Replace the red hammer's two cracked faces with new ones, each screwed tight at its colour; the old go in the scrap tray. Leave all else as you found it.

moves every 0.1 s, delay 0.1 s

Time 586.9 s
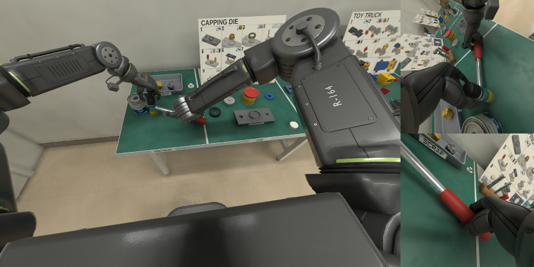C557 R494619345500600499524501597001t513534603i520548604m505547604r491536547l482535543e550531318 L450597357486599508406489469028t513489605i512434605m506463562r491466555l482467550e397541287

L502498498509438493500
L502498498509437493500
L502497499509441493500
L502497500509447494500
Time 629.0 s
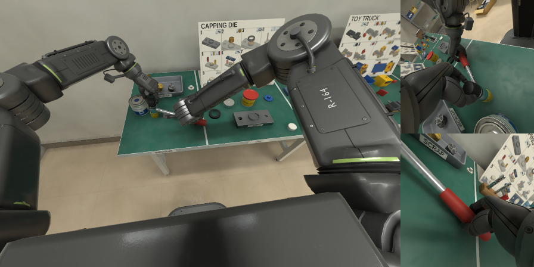C557 R489622345500600499523500597000t513534603i519547604m505546604r491536546l482535543e544534318 L445601357487599503403487522015t512479604i512441605m506462553r492464547l482465543e404546295

Lt500490498i502512498
Lt500501500i500499500
hold
Lt500502500i500499500
Lt500502500i500499500
Lt500503500i500498500
Lt500508500i501493500m500501504r500501503l500501502
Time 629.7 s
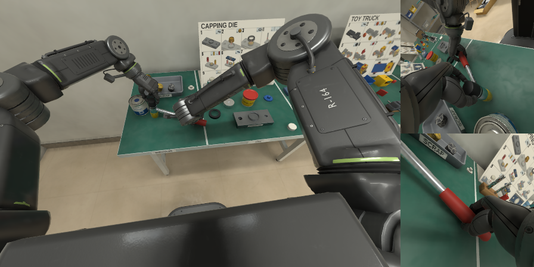C557 R489622345500600499524501597000t513534603i519547604m505546604r491536546l482535543e545534318 L445601357487599503403487522020t512482604i512437606m506462553r492464547l482465543e404546295

Lt500506500m500500505l500501504
Li501497500m500500505l500502504
Li500501500m500500505r500502503l500500502
L501499498501496500500r500502503l501501502
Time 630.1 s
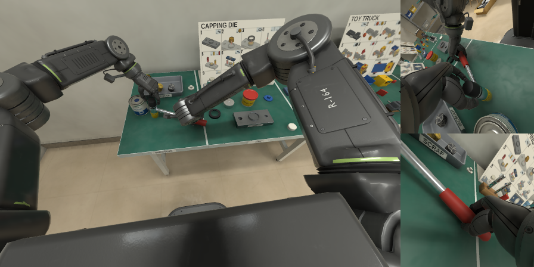C557 R489622345500600499524501597000t513534603i519547604m505546604r491536546l482535543e545534318 L445601357487599503403487522029t512488604i513431606m506463558r492465550l482467547e404546295

L501499499502490500500m500501503r500502503l501501502
L501499499503480499500r500500502
L501499499504470499500l500500501
L501499499506459499500r500499501e474489480
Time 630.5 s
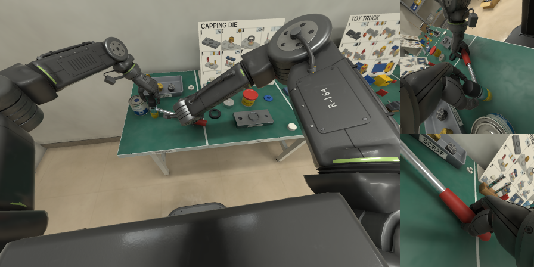C557 R489622345500600499524501597000t513534603i519547604m505546604r491536546l482535543e545534318 L445601358487599503401486509028t512488604i512433606m506464562r492467554l482468549e401545294

L501499499507448498500l500499501
L501499499508442498500r500499501e478473477
L501498499509439497500
L501498498510438497500r500500501
